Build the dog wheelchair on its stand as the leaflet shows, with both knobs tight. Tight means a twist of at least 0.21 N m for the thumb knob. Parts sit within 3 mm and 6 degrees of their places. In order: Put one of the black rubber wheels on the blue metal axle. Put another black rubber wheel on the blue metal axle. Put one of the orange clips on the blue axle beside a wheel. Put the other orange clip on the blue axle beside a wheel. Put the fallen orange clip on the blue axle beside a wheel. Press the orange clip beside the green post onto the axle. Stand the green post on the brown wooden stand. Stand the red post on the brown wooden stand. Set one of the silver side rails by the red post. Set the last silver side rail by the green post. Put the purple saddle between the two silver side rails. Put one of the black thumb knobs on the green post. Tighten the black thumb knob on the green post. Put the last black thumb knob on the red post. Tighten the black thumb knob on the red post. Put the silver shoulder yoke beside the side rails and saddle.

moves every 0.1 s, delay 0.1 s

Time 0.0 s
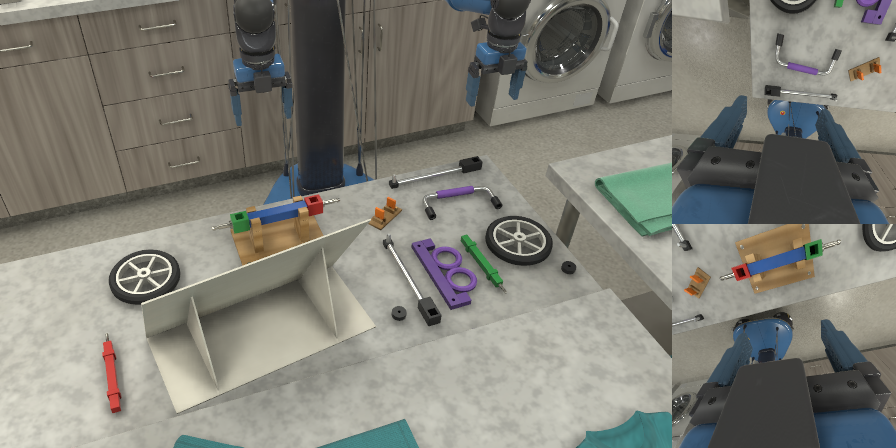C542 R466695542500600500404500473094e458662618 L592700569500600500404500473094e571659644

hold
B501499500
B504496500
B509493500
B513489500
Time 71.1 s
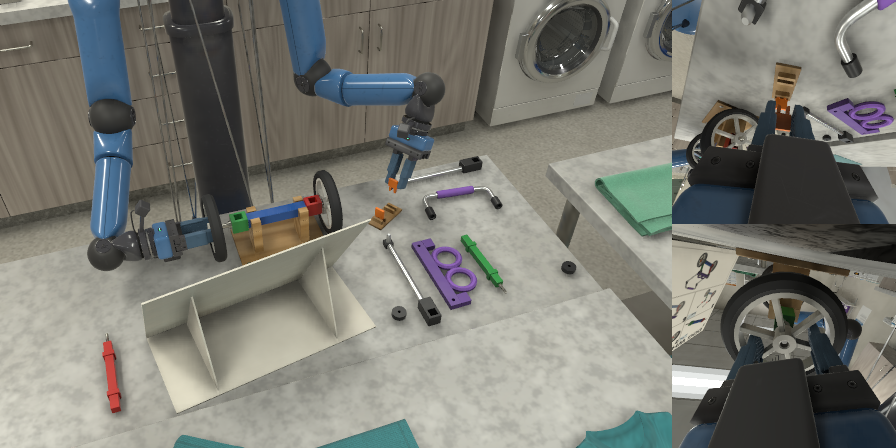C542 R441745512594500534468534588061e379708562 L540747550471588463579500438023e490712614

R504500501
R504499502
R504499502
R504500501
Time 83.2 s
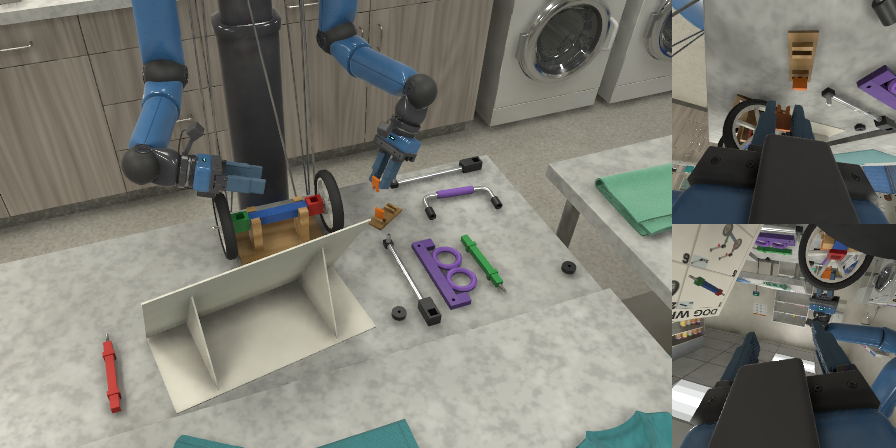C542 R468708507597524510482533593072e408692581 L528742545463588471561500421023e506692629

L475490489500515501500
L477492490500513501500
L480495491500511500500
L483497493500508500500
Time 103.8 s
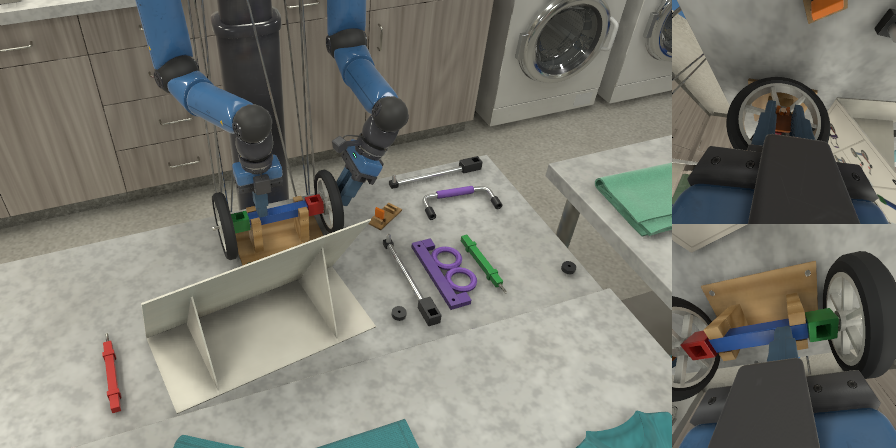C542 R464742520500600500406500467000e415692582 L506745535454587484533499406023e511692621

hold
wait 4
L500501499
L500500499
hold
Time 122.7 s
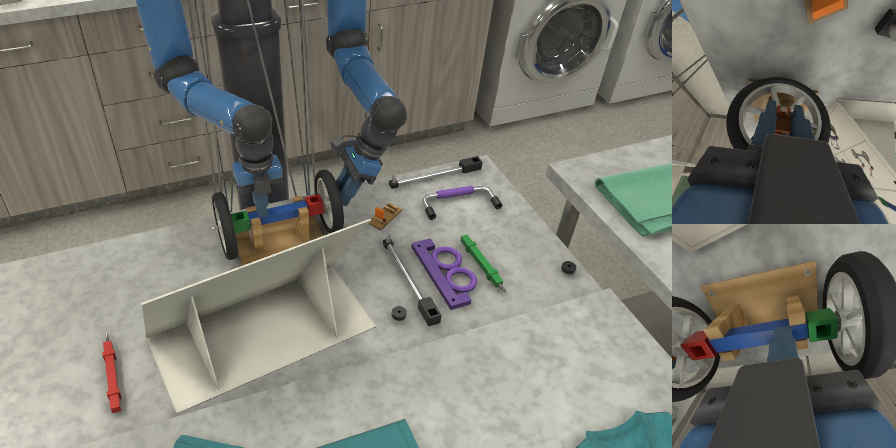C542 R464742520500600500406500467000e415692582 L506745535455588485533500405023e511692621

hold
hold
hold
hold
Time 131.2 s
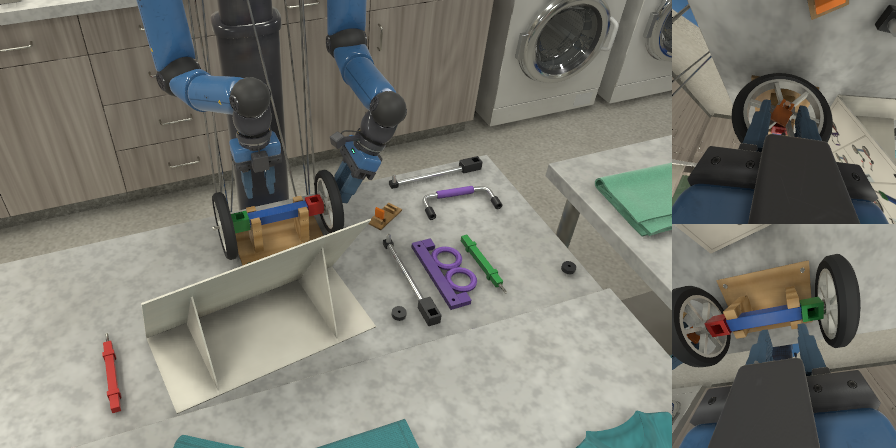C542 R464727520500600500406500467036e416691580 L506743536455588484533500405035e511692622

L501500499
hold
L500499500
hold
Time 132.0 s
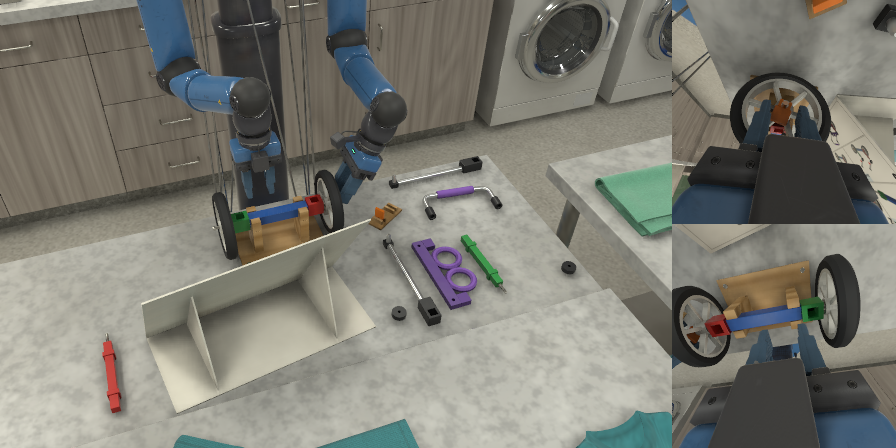C542 R464727520500600500406500467036e416691580 L506742535455588484533500405035e511692621

L500500499
L500501499501500500500
L500501499502500501500
L501501500502500501500
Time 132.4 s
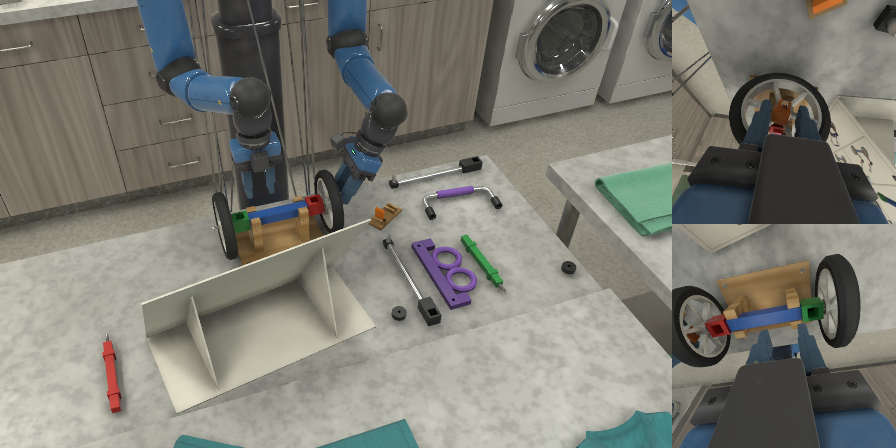C542 R464727520500600500406500467036e416691580 L506743535455588486533501405035e511692620

L501501500502500500500
L500501500502500500500
L500501500502500501500
L501501500503500501500
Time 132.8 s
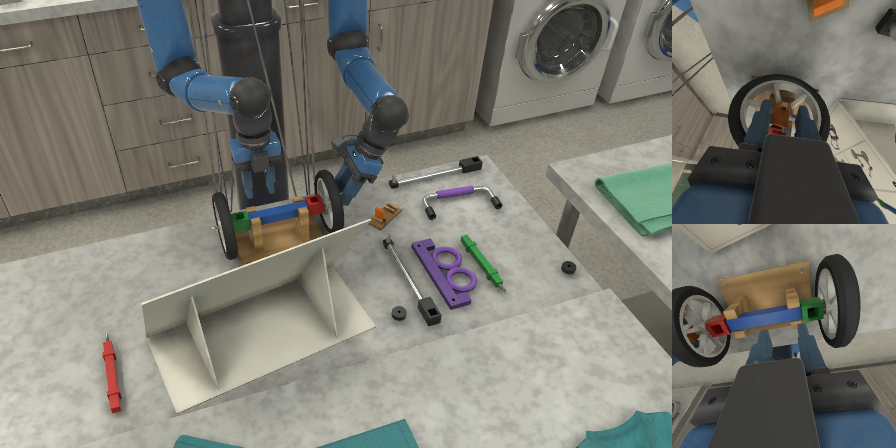C542 R464727520500600500406500467036e416691580 L506743535455588489533505406035e512692619

L501501499503500501500
L501501499502500501500
L500501499502500501500
L500501500502500501500
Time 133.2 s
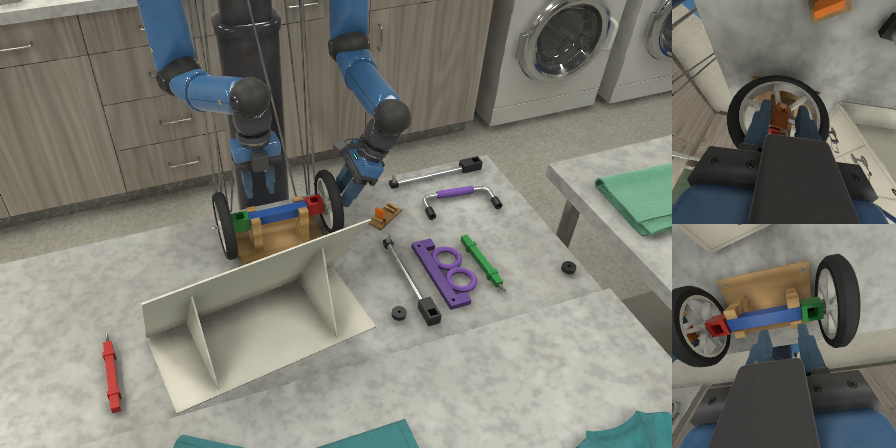C542 R464727520500600500406500467036e416691580 L507744534453588492533509406035e513692616

hold
L500500500501500500500
hold
L500500500501500500500
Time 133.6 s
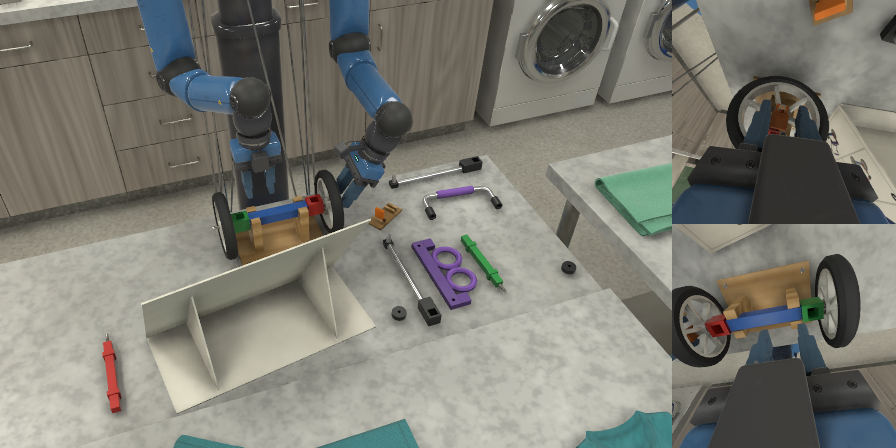C542 R464727520500600500406500467036e416691580 L507744534452588494532511406035e513692615

hold
hold
hold
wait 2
L499500499
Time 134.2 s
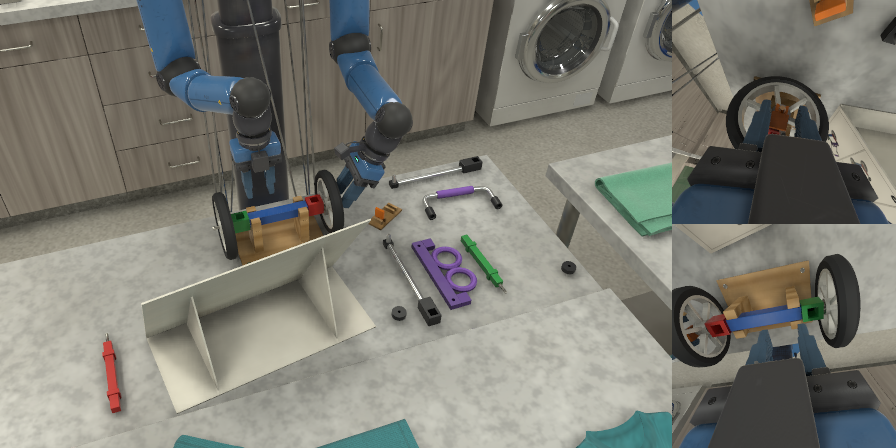C542 R464727520500600500406500467036e416691580 L507744534452588495532512406035e513692614

hold
hold
L501499500
hold
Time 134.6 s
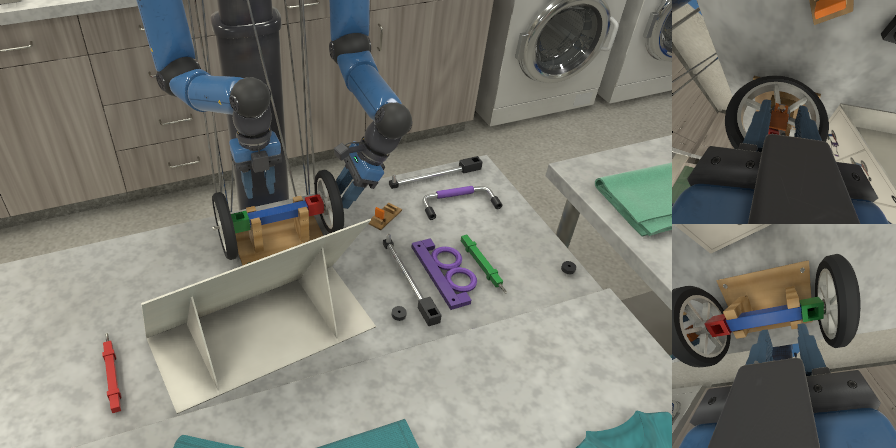C542 R464727520500600500406500467036e416691580 L507744534452588495532512406035e513692614

hold
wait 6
L499500501
hold
hold
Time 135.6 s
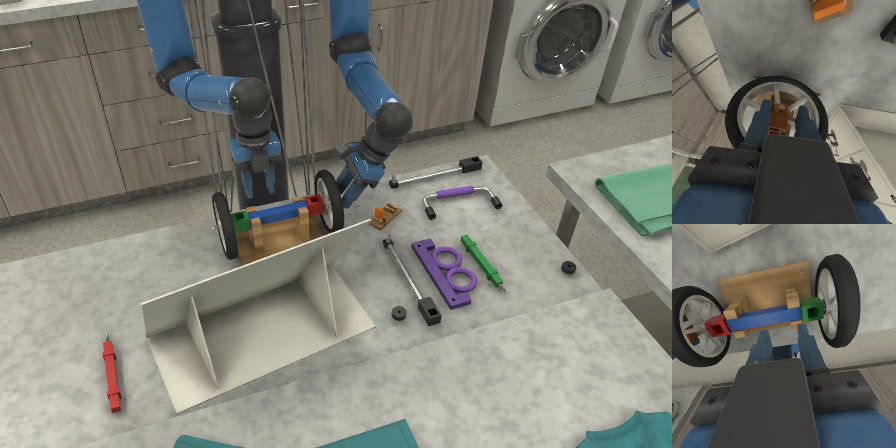C542 R464727520500600500406500467036e416691580 L507744534452588495532512406035e513692614

hold
L500500501
hold
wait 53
L501499501
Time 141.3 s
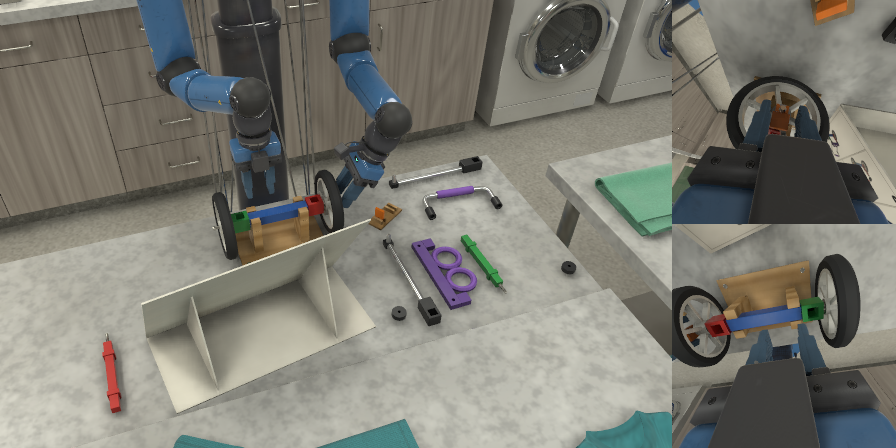C542 R464727520500600500406500467036e416691580 L507744534452588495532512406035e513692615

L502497502
L504495502
L506492502
L507490502
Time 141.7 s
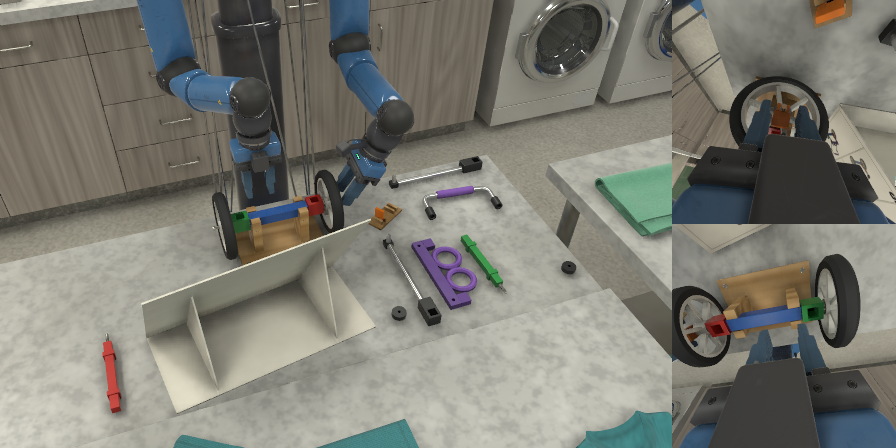C542 R464727520500600500406500467036e416691580 L508743535452588495532512406035e513692615

L508490502
L510491502
L514492503
L518493503500501500500
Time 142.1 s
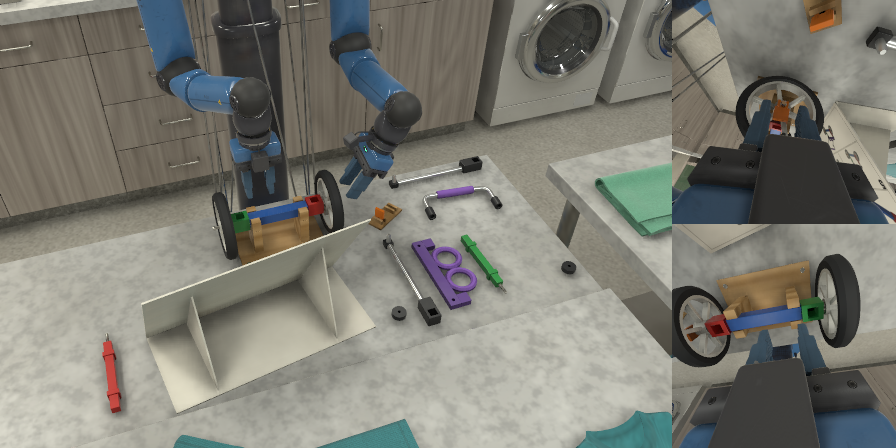C542 R464727520500600500406500467036e416691580 L512739536452588495533512406035e513692615

L522495501498504499500
L525497498497507497500
L524499492495510495500
L523501487493512494503
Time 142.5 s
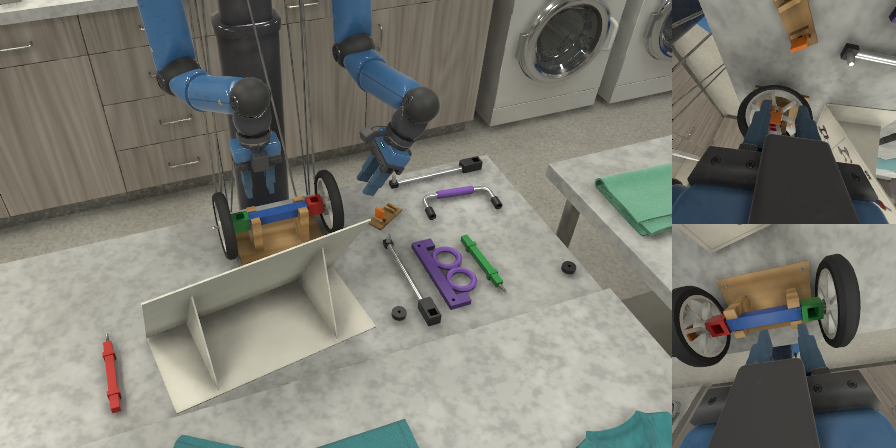C542 R464727520500600500406500467036e416691580 L522737536454589495526508404035e515692612

L523501484493513494500
L523499483494514494500
L523500484494514493495
L523501486494514493500
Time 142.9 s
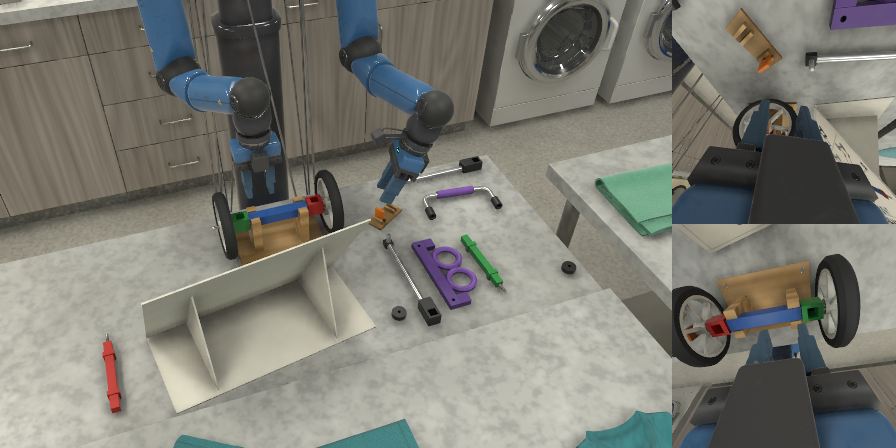C542 R464727520500600500406500467036e416691580 L533737529461592494505496400038e519691604

L523500487494514494500
L523499487495514494496
L524500487496515493500
L522500488496514494500
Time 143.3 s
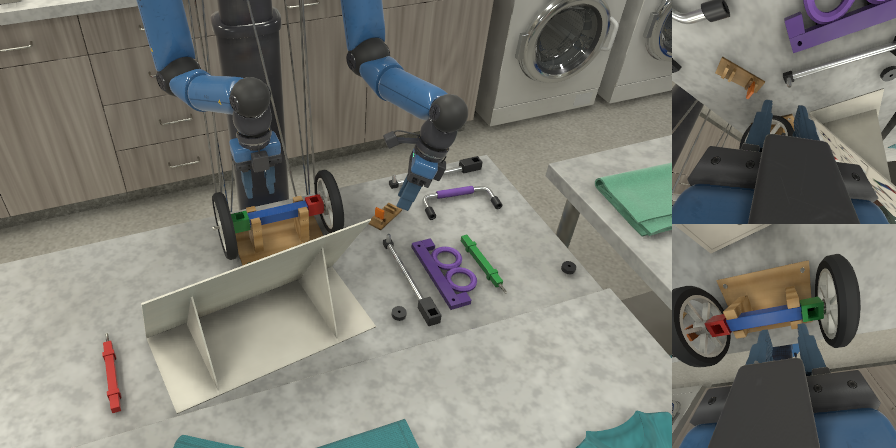C542 R464727520500600500406500467036e416691580 L543737523469595494482488402031e523689597

L513500493497508496500
hold
hold
L499499501500500500500
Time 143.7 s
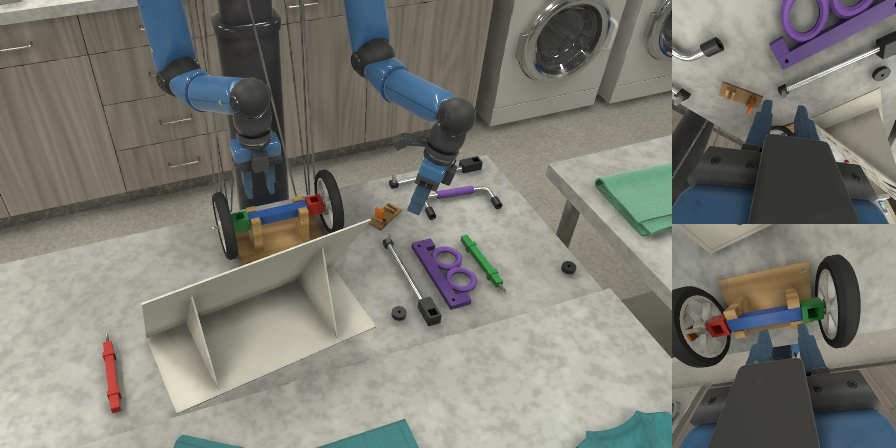C542 R464727520500600500406500467036e416691580 L548737520473596494471486405031e526687594

R501499500 L501500499500501500500
R504499499500501499500 L510501494499506498500
R509497498500503498500 L519501490497512495500
R517495497500505496500 L523501489497515494500
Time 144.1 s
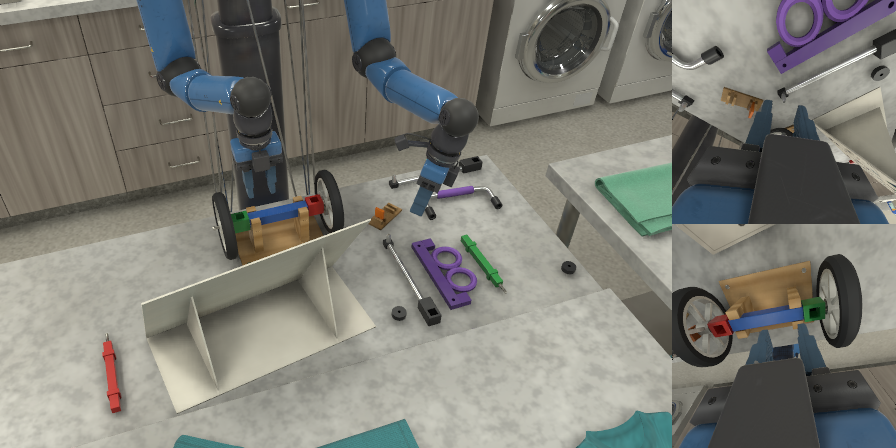C542 R465727520501600500405501468036e416691580 L551737518475597495465486408031e527687592

R524493497501507495500 L524501490498515494503
R532491497502510494500 L524501491498515494500
R538489496502512492500 L523501492498516494500
R541489498502513491500 L523501492498516494500
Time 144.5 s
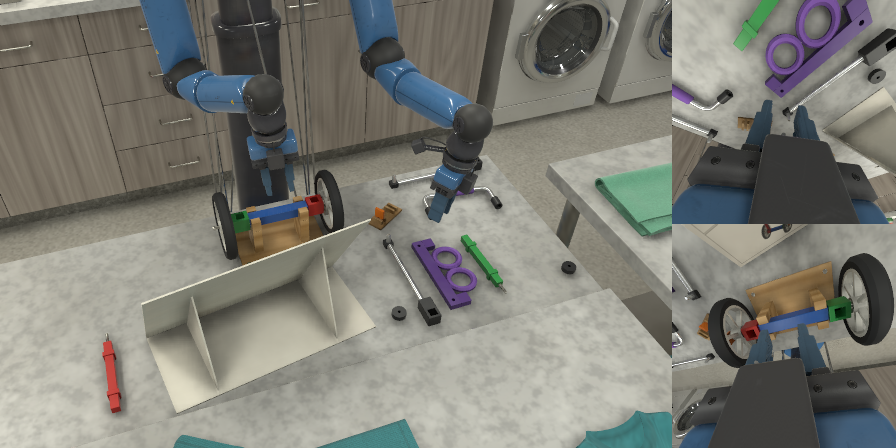C542 R478723518509600501402509480036e421690576 L561738514482598496443487419031e531684586

R542490500504514492500 L523501492499515494503
R541493502505514493500 L523501493499515494495
R538495503506513493500 L523502493499516495494
R536497506508513494500 L523502494500516495500
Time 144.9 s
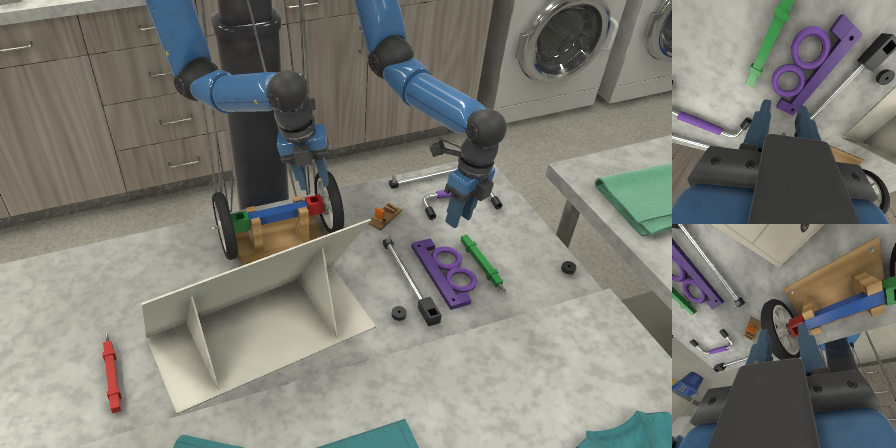C542 R496720519521598504402521502036e428688570 L571739510490599498424491436033e535680581

R535499509509513495500 L523500494500515495500
R532501511509513496500 L521501495500515495500
R529502513510513498500 L520502496501514495500
R527504515511512499500 L515501497501510496500
